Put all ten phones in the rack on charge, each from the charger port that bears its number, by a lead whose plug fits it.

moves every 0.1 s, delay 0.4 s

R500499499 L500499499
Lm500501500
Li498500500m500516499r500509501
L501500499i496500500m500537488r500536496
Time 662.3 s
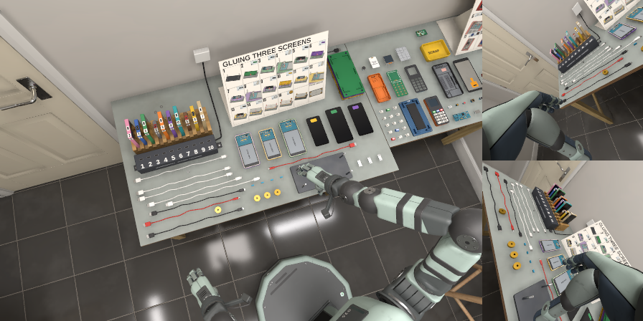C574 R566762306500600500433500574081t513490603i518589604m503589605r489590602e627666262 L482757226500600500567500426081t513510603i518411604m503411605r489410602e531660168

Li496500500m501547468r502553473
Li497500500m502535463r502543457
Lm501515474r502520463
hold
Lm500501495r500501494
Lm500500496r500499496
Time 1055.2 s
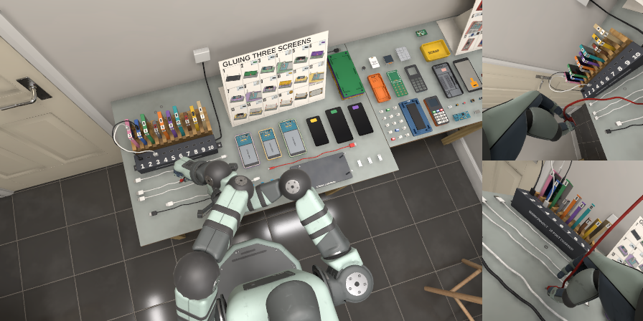C574 R477803309480598504474491596010t513523604i513556605m505536563r492534555e545721296 L464735304471591471570500429000t513468604i514454605m506462552r492464547e484667239

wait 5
R501499499500500501500
R502499499
R504499499500500502500
R504500498500501503500
R505500498500501503500
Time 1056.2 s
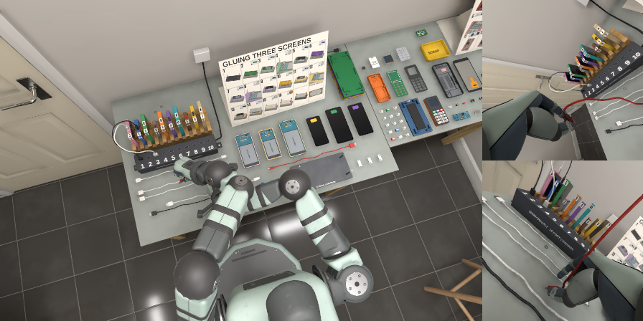C574 R477803308479598504474491596010t513523604i513556605m505536563r492534555e545721296 L464735304471591471570500429000t513468604i514454605m506462552r492464547e484667239

R506500498500501503500
R505500499501501503500
R504500498500501503500
R503500499500501503500
R503499499
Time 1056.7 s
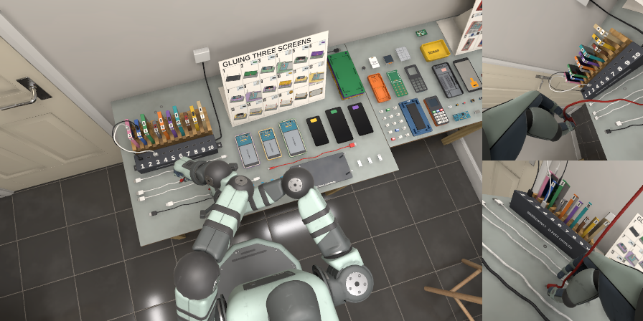C574 R479803308475597504475490596010t513523604i513556605m505536563r492534555e548721297 L464735304471591471570500429000t513468604i514454605m506462552r492464547e484667239

hold
R501499499
hold
hold
hold
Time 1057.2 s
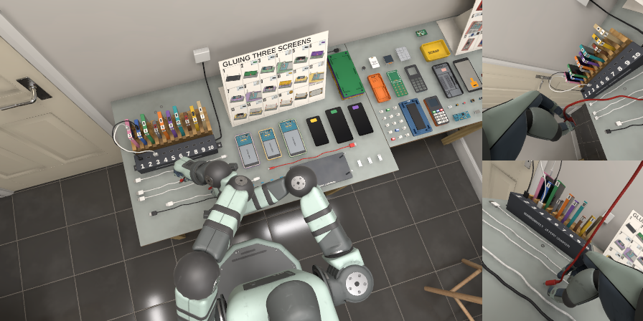C574 R480803308472596505477489597010t513523604i513556605m505536563r492534555e549721298 L464735304470591471570500429000t513468604i514454605m506462552r492464547e484667239

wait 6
Rt500501500
R501500500499499500500t500504499i500497499m500500498r500500499
R500500501498499500500t500501500i500500501m500500499r500500501
R501500502497499499500t500501500i500500501r500500501
R500500502497499499500t500503500i500498500m500500499r500500499
R500499501497499499500t500501501m500500501r500501500
R500499500t499503500i500495500r500500501
R500499499498500500500t499504500r500500501
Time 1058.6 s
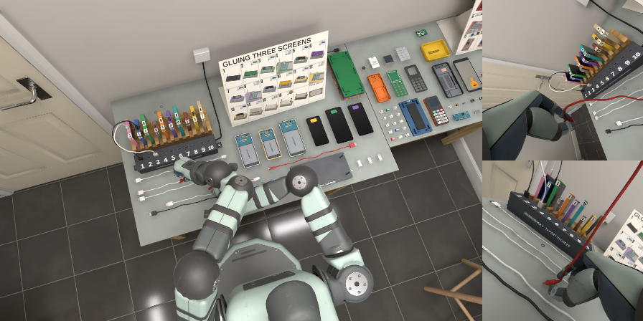C574 R480803308472596502476490597008t513525604i513555605m505536561r492534555e551721299 L464735304470591471570500429000t513468604i514454605m506462552r492464547e484667239

R501500499499500500500t500504500i500496500
Rt501504499i501497499r500500499
Rt501504499i501496499m500500498r500500498
Rt500501500i500499500m500501500r500500499 Lt505475488
Rt500502499i500497499m500500499r500500499
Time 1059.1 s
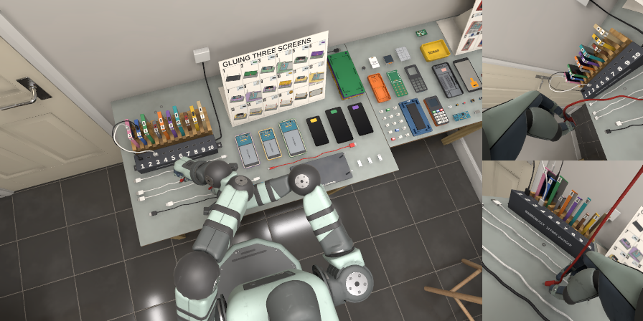C574 R480803309473596498475495597003t512528604i513551606m505536562r492534556e552721299 L464735304471591471570500429000t513468604i514454605m506462552r492464547e484667239

Rm500500498r500500498
Rt500503499
Rm500500497r500500498
Rr500501498
Rm500500498
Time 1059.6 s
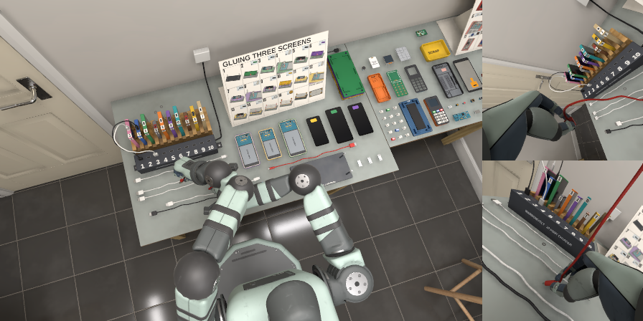C574 R480804309473596498475495597000t513532604i514547605m505537561r492534554e552721299 L464735304470591471570500429000t514468604i514454605m506462552r492464547e484667239

hold
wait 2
R500499499e506512504
Re512528508
Re516539508
Re516543505
